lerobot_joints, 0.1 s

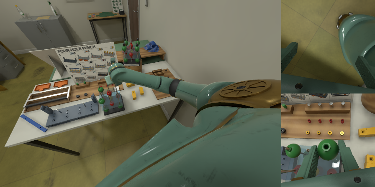R joints 45 31 -48 104 47 -99 -96, 580 -195 981, 67 -7 -74, -10 -100 0, 37. L joints -47 53 -14 126 39 -71 62, 97 336 749, 0 0 -100, 0 -100 0, 110. Torso joints 386. Base. Head -38 51. Camera 110 -47 1417, 49 -39 -78, -62 -79 0
{"right_j1.pos": 45.3, "right_j2.pos": 30.9, "right_j3.pos": -47.7, "right_j4.pos": 103.9, "right_j5.pos": 47.4, "right_j6.pos": -99.5, "right_j7.pos": -96.3, "right_grip.pos": 34, "left_j1.pos": -47.1, "left_j2.pos": 53.1, "left_j3.pos": -13.7, "left_j4.pos": 125.8, "left_j5.pos": 39.2, "left_j6.pos": -70.7, "left_j7.pos": 61.8, "left_grip.pos": 100, "t1.pos": 386.1, "forward.pos": 0.0, "left.pos": 0.0, "turn_left.pos": 0.0, "pan.pos": -38.2, "tilt.pos": 51.1}

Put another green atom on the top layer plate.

{"right_j1.pos": 45.0, "right_j2.pos": 30.9, "right_j3.pos": -48.1, "right_j4.pos": 103.4, "right_j5.pos": 46.5, "right_j6.pos": -98.4, "right_j7.pos": -96.5, "right_grip.pos": 25, "left_j1.pos": -47.1, "left_j2.pos": 53.1, "left_j3.pos": -13.7, "left_j4.pos": 125.8, "left_j5.pos": 39.2, "left_j6.pos": -70.7, "left_j7.pos": 61.8, "left_grip.pos": 100, "t1.pos": 386.1, "forward.pos": 0.0, "left.pos": 0.0, "turn_left.pos": 0.0, "pan.pos": -38.1, "tilt.pos": 51.1}
